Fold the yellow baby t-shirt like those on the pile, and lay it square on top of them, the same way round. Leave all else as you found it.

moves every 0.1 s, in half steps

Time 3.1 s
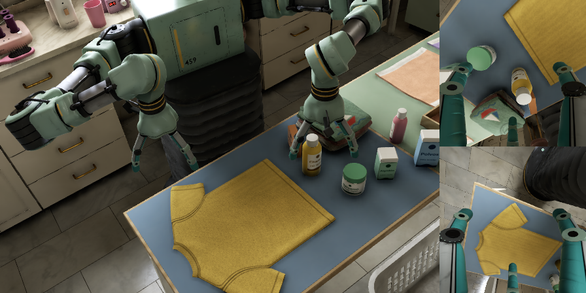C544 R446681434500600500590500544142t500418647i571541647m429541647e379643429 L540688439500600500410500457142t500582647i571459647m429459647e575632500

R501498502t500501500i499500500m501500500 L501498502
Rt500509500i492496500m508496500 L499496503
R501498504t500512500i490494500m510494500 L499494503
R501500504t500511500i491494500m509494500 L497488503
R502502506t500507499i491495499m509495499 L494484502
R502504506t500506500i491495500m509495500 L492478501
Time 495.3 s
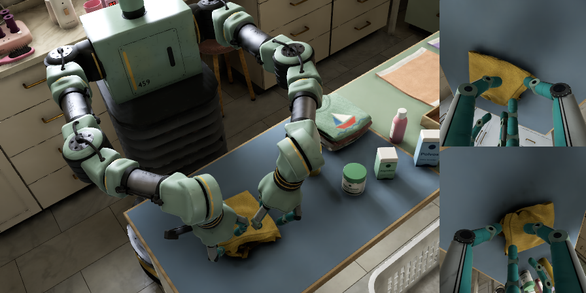C544 R478702386509595530528469591044t500470647i526515646m474515647e413650408 L503703398471595511592531475044t500530647i526485647m474485647e526645462

R497498505
hold
hold
hold
R497500505499502498500 L497500505497498499500
R497504505497506497500 L497502505496496499500
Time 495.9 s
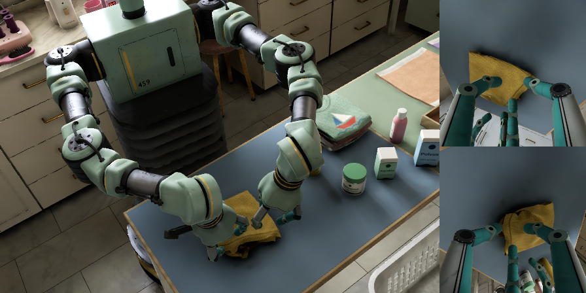C544 R478702386509595530528469591044t500470647i526515646m474515647e413650408 L503703398471595511592531475044t500530647i526485647m474485647e526646463

R498508507494508496500 L499508509493492498500
R501512508492512494500 L501512508491490497500
R501516508489514493500 L499514511488488496500
R501518508489516491500 L501516510486488496500
R501518508489516491500 L499516511484488497500
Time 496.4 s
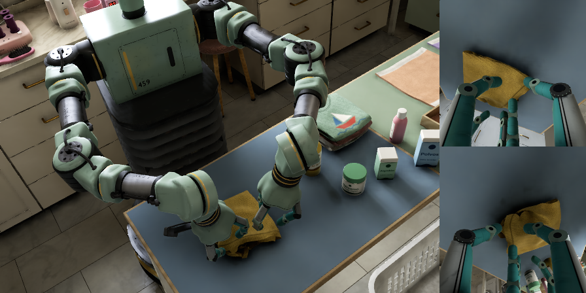C544 R478705387515596523534473590044t500470647i526515646m474515647e406654406 L503706399472596503594527479044t500530647i526485647m474485647e533648467

R501518508489516491500 L499518509484486497500
R502518506491514491500 L498516507487488498500
R502518506493512492500 L497516505489490499500
R501518504496508495500 L497516505
R499520504 L497516503
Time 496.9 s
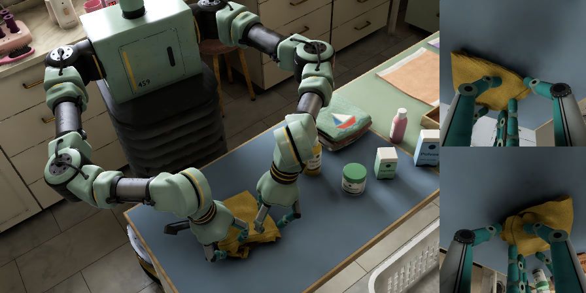C544 R479710388522596516541476588044t500470647i526515646m474515647e401660404 L503710400474596492596525484044t500530647i526485647m474485647e539652472

R499520504 L497518503
R501518504 L497518503
R501518504 L496518501
R501516504 L496516501
R499514504 L496512501
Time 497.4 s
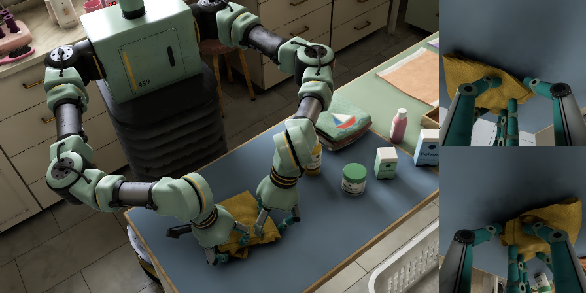C544 R479714388522596516542476588044t500470647i526515646m474515647e401663405 L503714400474596492596525484044t500530647i526485647m474485647e539655472

R499510504 L496510501
hold
R499502503
hold
hold
Rt500503499i498499500m504498499 Lt500497499i497502499m504502499
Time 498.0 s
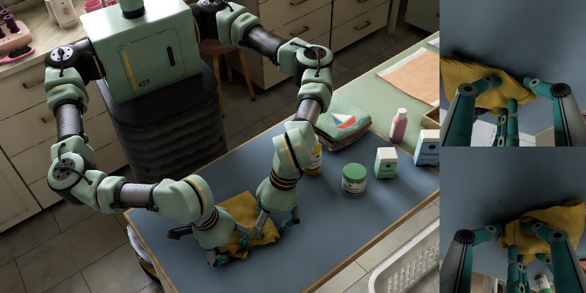C544 R479715388522596516542476588043t500470647i525515646m474515647e401664405 L503715400474596492596525484043t500530647i526485647m474485647e538656472

Rt500508497i491495497m511494496 Lt500493498i491505497m509505497
R499500503t500514495i483490493m518489492 Lt500486495i483510493m517510493
Rt500521491i475485486m526485485 L497502503t500479491i474515486m526515486
Rt500496503i505502503m495503503 Lt500480490i476514485m524514484
R499498503t500495504i504502504m497502504 L499498503t500491497i489507495m512507494
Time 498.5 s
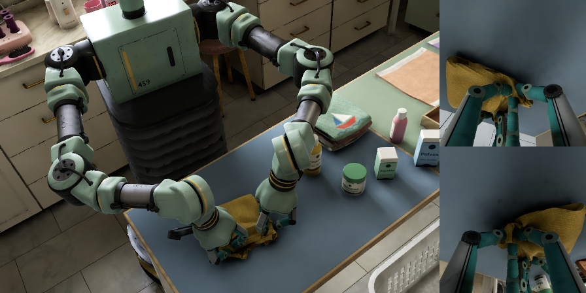C544 R479716388522596516542476588016t500482644i513507642m487508643e401664405 L502716400474596492596525484004t500512640i507496639m491496640e538656472

Rt500500501i498499501m503499500 Lt500498501i497502500m505502499
Rt500504499i496498499m506496498 Lt500502503i501500503m501500502
Rt500502499i498499500m503498499 L499498503t500502502i501499502m500499501
R499500504t500497501i504502502m497501501 Lt500505502i505497503m496497502
Rt500494502i508504503m493504503 L496500501t500508503i510494504m491494504
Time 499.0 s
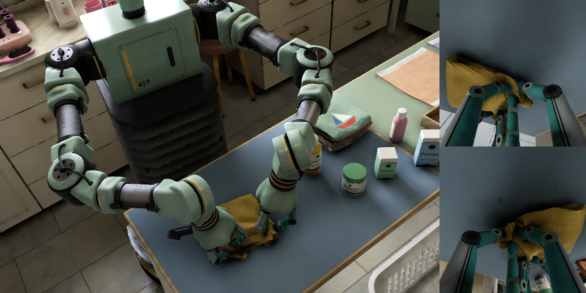C544 R479716388522596516542476588016t500482644i512507643m487507644e401664405 L502716400474596492596525484012t500516644i511494643m489494643e538656472

Rt500494502i509505503m491505503 Lt500509503i511494504m489494504
Rt500496502i509505504m492505503 Lt500506502i510494504
Ri508505503m494504502 Li509495504m494497502
Rt500502499i500500501m504498499 Lt500497499i500501500m503502499
Rt500511496i489493495m515491493 Lt500492497i491506496m511507495
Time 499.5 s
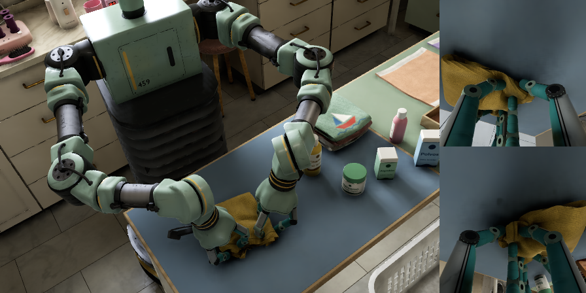C544 R479716388522596516542476588026t500478646i517511645m482511646e401664405 L502716399474596492596525484026t500521646i517489645m481489646e538656472

Rt500501500i501500501m502499500 Lt500486494i484510492m519511491
Rt500504499i495496498m505497498 L499500503t500488495i485509492m516509492
Rt500509497i489493495m511494495 Lt500495498i493505497m507504497
Rt500509497i491494496m510494495 Lt500499501i499501500m502501500
Rt500510496i489493494m513493493 L499498503t500500501i499501501
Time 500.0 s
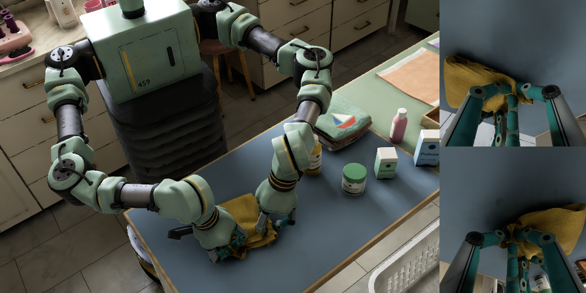C544 R479716389522596516542476588005t500489643i508505642m491505642e401664405 L502716400474596492596525484006t500513644i509494642m491495642e538656472

R499500503t500505498i494496497m507496496 Lt500500501i500500501m500500501
Rt500506498i491495496m510495495 L497500503t500495498i494504497m506503497
R499500503m509495496 L496500501t500492497i492505496m509505496
R499500503t500512494i484491490m517491489 Lt500486493i485509490m516509490
R499502504t500517490i479488485m522488484 L496500501t500483490i480512485m521512485
Rt500518488i477487482m524487481 L496502501t500481489i477514483m523513482
Rt500519489i476487482m524487481 Lt500481488i477514482m524514481
Lt500480488
Rt500519488 L496502501
R499502504i476486481m525487481
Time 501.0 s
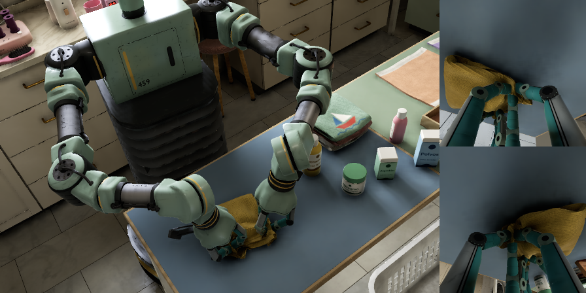C544 R480716389522596516542476588002t500491643i508505643m492504643e401665405 L502716399474596492596525484003t500511644i507495643m492496643e538656472

hold
L496502501
hold
hold
hold
L497502503
hold
hold
R499502504
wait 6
R499500503500498500500 L499500503
R499496503 L499496503499502498500
R499488504498496501500 L497488503499504498500
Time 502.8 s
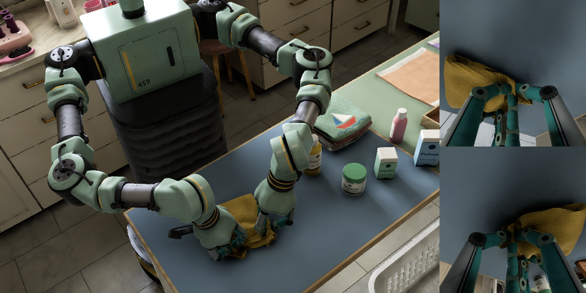C544 R480716389522596516541476588002t500490643i508505643m492504643e401665405 L501716399474596492596524484003t500511644i507495643m492496643e538656472

R499482504498494501500 L497482503499506498500
R497476505497492499500 L497476503500506500500
R497472503497490499500 L497472503500506500500
R497470503499490498500 L497472505500506500500i477514481
R497470503500490500500 L497470505499508498500
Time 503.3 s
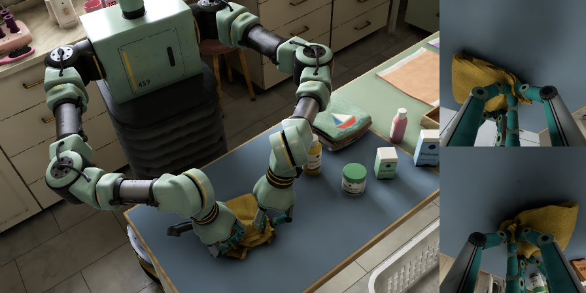C544 R479712389522596515536477590002t500490643i507504643m492504643e400662405 L501712400474596493595524480002t500510644i507495643m493496643e538653471

R496470506500490500500 L498472507497508499500
R496470508498492501500 L496472508497508499500
R494470508497492499500 L496472508498508501500
R494472508497492499500 L495472510500508500500
R494474508497490499500 L495472510500506500500
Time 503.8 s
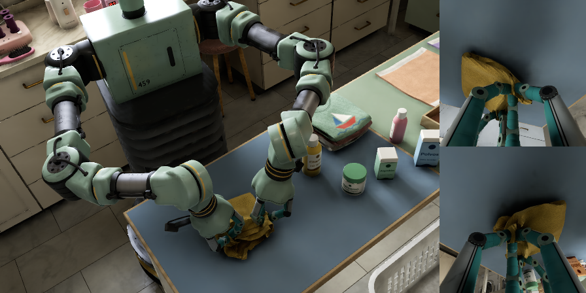C544 R479707390521596516531478593002t500490643i507504643m492504643e400658404 L501707401474596493594523475002t500510644i507495643m493496643e538650472

R495474510 L495474510499506498500
R495478510500492500500 L495478510499506498500
R494482508 L496484508
R496488506500496500500 L497490505
Rm525487480
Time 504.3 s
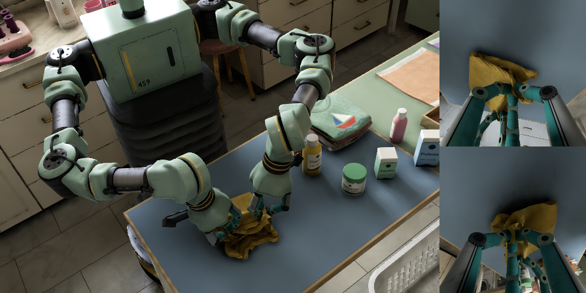C544 R478703392520596517526478594002t500490643i507504643m492504643e399656404 L500704402475597494593522471002t500510644i507495643m492496643e539648472

R499496503 L499496503
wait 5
R500498500
hold
hold
R499496503
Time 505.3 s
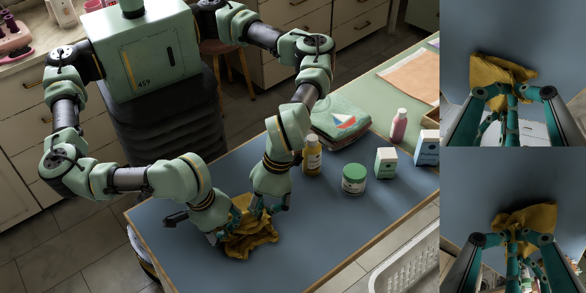C544 R478703391520597516526479594002t500490643i507504643m492504643e400655404 L500703402475597494593522471002t500510644i507495643m492496643e539647472

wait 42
R497494503 L497494505
R497492505 L497490505
R494486508500502500500 L497486509
R493482511 L494482513500498500500
R492478515500504500500e496498499 L492478515
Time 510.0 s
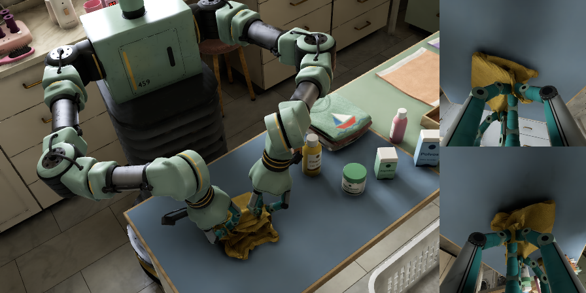C544 R478701392520597516527479594002t500490643i507504643m492504643e399655404 L500702403475597494593522472002t500510644i507495643m492496643e539647473

R491476518500504500500e497498499 L491476518500496500500
R490476520e497502499 L490476520
R489478523500504500500e491502499 L489478525501496502500
R488482527502504499500e493504498 L488482527
R487486530502506499500e489504497 L487484530501496502500
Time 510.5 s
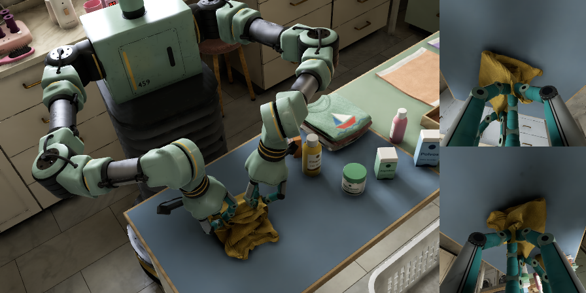C544 R476697396521596516529478593002t500490643i507504643m492504643e397655403 L498698407475596493594523474002t500510644i507495643m492496643e541645475

R484488533 L483488531
R482490535501506502500 L482490534500496500500
R484492533 L482492534500496500500
R486494528501506502500 L485494530
R489502523 L487500525503496501500
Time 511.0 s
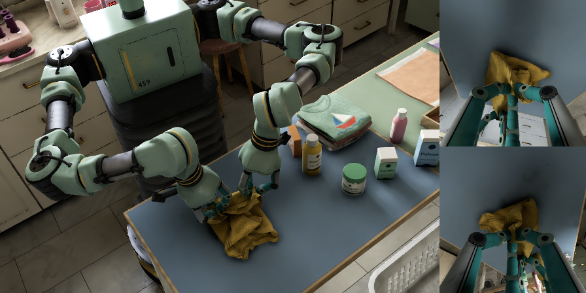C544 R473696402521597515533478592002t500490643i507504643m492504643e393655402 L495696413475596493594523476002t500510644i507495643m492496643e544645478

R492512520502504499500 L492510520503496501500
R494524515502504499500 L492520515
R495532510502506499500 L494530513500496500500
R496534506 L496534508500496500500
R498532501500506500500 L499534503500496500500
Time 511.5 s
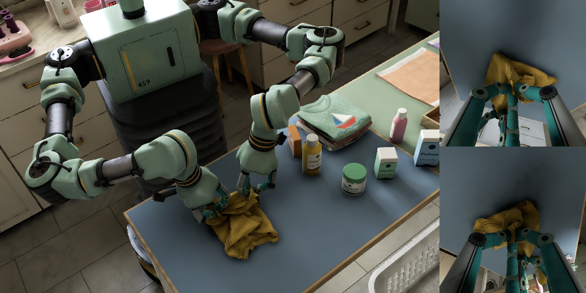C544 R472701404522596516536477591002t500490643i507504643m492504643e391660403 L493701415474596493595524479002t500510644i507495643m492496643e546648479

R501530496 L501530497500496500500
R504528492500504500500 L504528492500496500500
R505528490501504502500 L505528490500496500500
R506528487500506500500 L506528487500496500500
R505526490500506500500 L504526488500496500500
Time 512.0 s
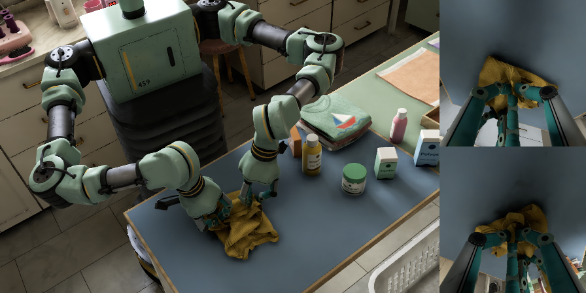C544 R473707402522596516539477589002t500490643i507504643m492504643e392663403 L494707414474596493595524482002t500510644i507495643m493496643e545652479

R503526491 L503526491500496500500
R503522495500504500500 L502522493
R503520495 L503520495
R501514497500502500500 L501514497500498500500
R501510497 L502510499
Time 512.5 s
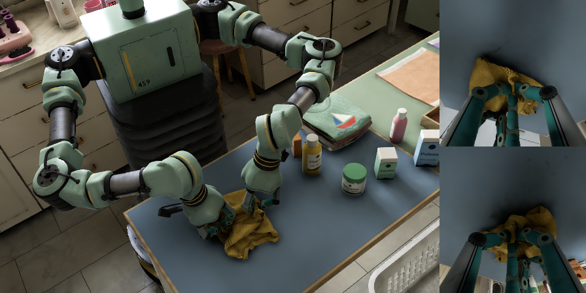C544 R474712401522596515541477588002t500490643i507504643m492504643e392666404 L495712412474596492596524484002t500510644i507495643m493496643e544655478

L500504500500498500500
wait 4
R499498503
L500498500
hold
hold
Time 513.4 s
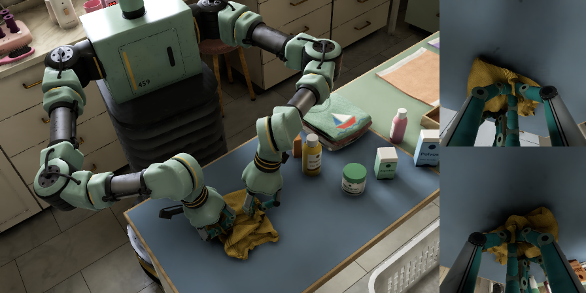C544 R474713400522596515541477588002t500490643i507504643m492504643e392667404 L495713411474596492596524484002t500510644i507495643m493496643e544655478

hold
Li477514482
R500498500t500512493i483490489m518491488 L500496500t500487492i484510488m517510488
R501498496t500499499i498499498m503499498 L501496497t500500499i499502498m502501498
R502496493t500491503i509505503m492506503 L505496496t500509502i509496503m491495503
R501496491t500486503i513508504m488509503 L506496494t500513503i513493504m487492504
R501496491t500489503m489508503 L506496494i513493504
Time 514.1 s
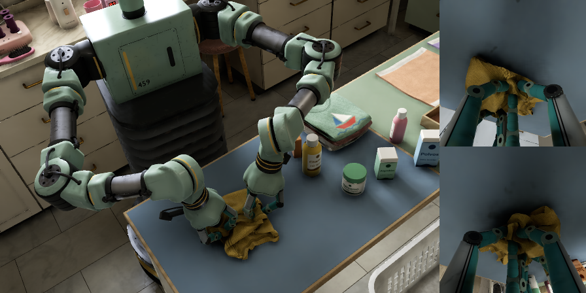C544 R474713399522596515541477588023t500479646i516509646m484510646e393666404 L496713410474596492596524484023t500521646i516491646m484491646e544655478

R503496491t500492501i513508503m491505502 L504496494t500508501i509495502m491495501
R503496491i510506501m496502500 L504496494m496498500
R503494491t500496500i511506501m496502500 L506496494t500504500i506497500m496498500
R501496491500502500500t500497500i508504500m497502500 L506496494t500503500i506497500m497498500
R501496491t500496500i507504500m496502501 L506496494t500504500i506497500m496498500
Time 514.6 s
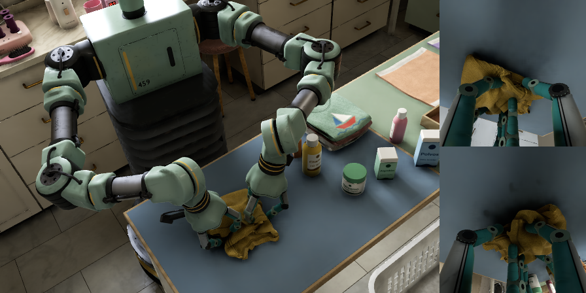C544 R475712397522596515542477588044t500472647i530517647m476514647e394665404 L498713409474596492596524484040t500528647i525485646m476486646e543655477

R501496491i500500499m497501500 L506496494i502499500
R503496491i496498500m498501500 L506496494
R503496491i495497500 L506496494
R503496491 L504494492
R503494491 L504494492
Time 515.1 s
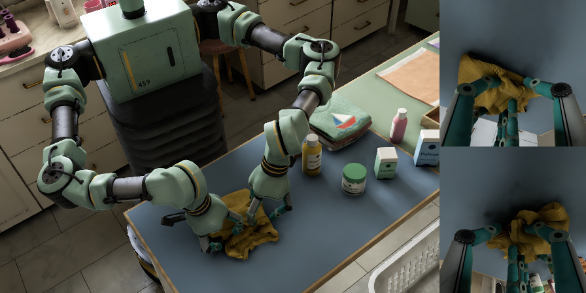C544 R476712394522596515542477588045t500470647i527516647m474515647e395665404 L499712407474596492596524484045t500530647i527485646m474485647e543654476

R503492489 L505492490
R504490488 L507490489
R504486486 L508486487
R504482486 L508482487
R502478487 L509480489
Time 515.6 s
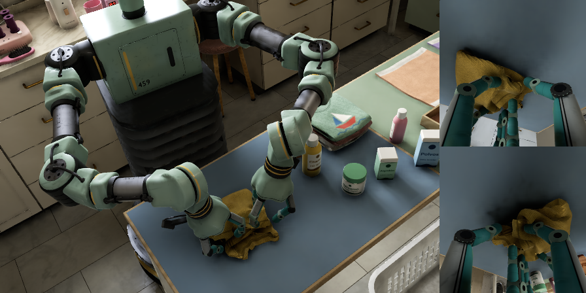C544 R477710391522596515542476588045t500470647i527516647m474515647e397663404 L501710404474596492596524484045t500530647i527485646m474485647e541653475

R501476489 L507478489
R499476490 L508478491
R499476490 L506476492
R497476491 L508476491
R495476491 L508476491
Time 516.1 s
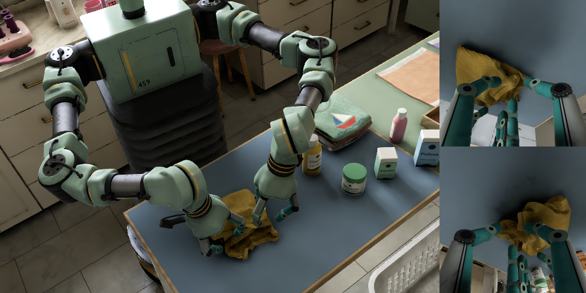C544 R477706389522596515542477588045t500470647i527515647m474515647e398659404 L502706402474596492596524484045t500530647i526485646m474485647e540650474

R493478492 L508478493
R493478492 L507478496
R494480494 L508482497
R495484497 L506484498
R496490499
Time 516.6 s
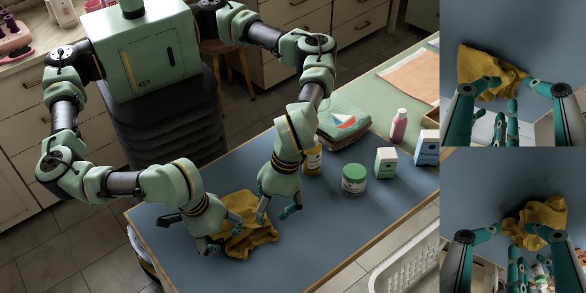C544 R476702387522596515542477588045t500470647i527515647m474515647e398657403 L504703400474596492596524484045t500530647i526485646m474485647e539648473

hold
hold
hold
L496500501501500497500t500503500i502499500m497498500
R497498503 L494502502505500496500
R495498504 L492508501510500492500
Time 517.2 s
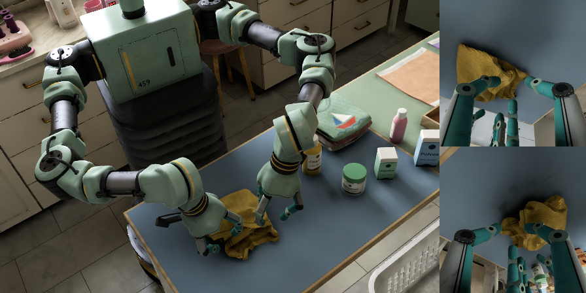C544 R476702387522596515542477588045t500470647i527515647m474515647e398656403 L504703400476597493596523485049t500533647i528484647m472484647e539647472

R493498504501500502500 L489512499513502489500
R493498504 L489516497516502486500
R493498504 L487516498518502484500
R493496504501498502500 L489518499519502481500
R493496504 L489518499519502481500
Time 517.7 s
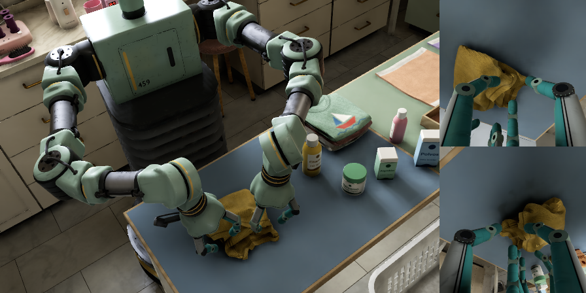C544 R475702388521597516542477588045t500470647i527515647m474515647e397656403 L502707400485599505598515486050t500533647i528484647m471483647e531645466

R491496505501498504500 L492520501516502484500
R491498505 L494520500513502487500
R493498504501500504500 L496520501508500493500
R493498504 L496520501
R494498506501500502500 L499522503
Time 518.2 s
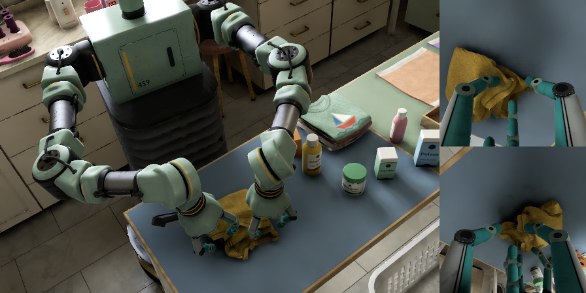C544 R473702388519597517542477588045t500470647i527515647m474515647e397656403 L501711399492599513599510486050t500533647i528484647m471483647e523646461

R494498506501500502500 L497522503
R494498506 L497520503
R495498504501500502500 L497518503
R495498504501500502500 L499514503
L499512503
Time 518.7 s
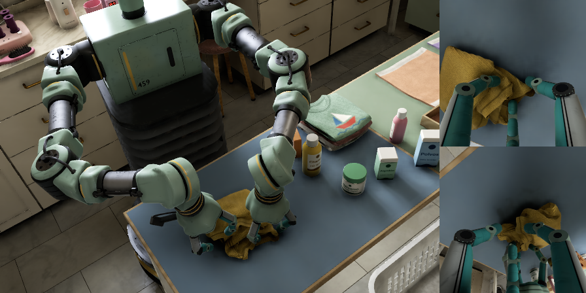C544 R472702388518597517542477588045t500470647i527515647m474515647e396655403 L501716399492599513599510486050t500533647i528484646m471483647e522649460

hold
hold
R499496503
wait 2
Lt500497499i497501499m504502499
L501500502501500502500t500490497i488506496m512507496
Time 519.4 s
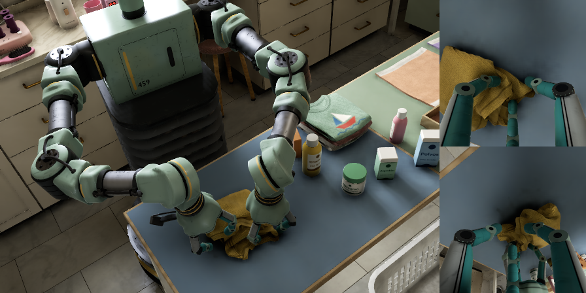C544 R472702388517597517542477588045t500470647i527515647m474515647e396655403 L501716399492599513599510486047t500531646i528485646m473484646e522649460

L501500502503500501500t500483494i478512491m522512491
Lt500482493i477513489m522513489
L500498500503500501500t500505503i506497503m495497503
L503498501503500503500t500500502i499500502m501501502
L501498502505500503500t500490497i487507495m513507495
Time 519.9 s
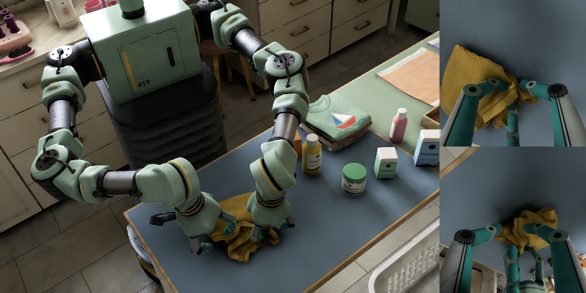C544 R472702388517597517542477588045t500470647i527515647m474515647e396655403 L501716399490598515598512486019t500520644i515492642m486492643e521649459

L501500502505500503500t500479490i476513486m524513485
L500498500505500503500t500483491i479512486m521511486
L500498500505500503500t500488495i483508490m516508490
L501498502506500504500t500490496i484508492m515507492
L501500502506500504500t500487494i481510489m518509489
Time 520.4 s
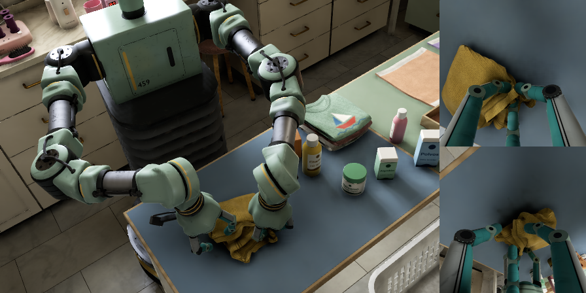C544 R472702388517597517542477588045t500470647i527515647m474515647e396655403 L501716398488597519598515487007t500513642i511495642m491496642e517650458

L501500502508500504500t500484491i478512485m521511485
L501500502508500504500t500483491i477512484m522512484
L501500502t500483490i476512483m522512483
L501500502503500503500t500482490m523512483
hold
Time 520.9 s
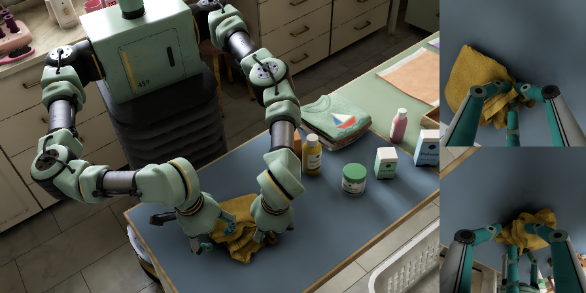C544 R472702388517597517542477588045t500470647i527515647m474515647e396655403 L502716398485596523598518488005t500512643i510495643m492496642e512651455

hold
Li476513482
hold
Lt500482489m523513482
L499502504
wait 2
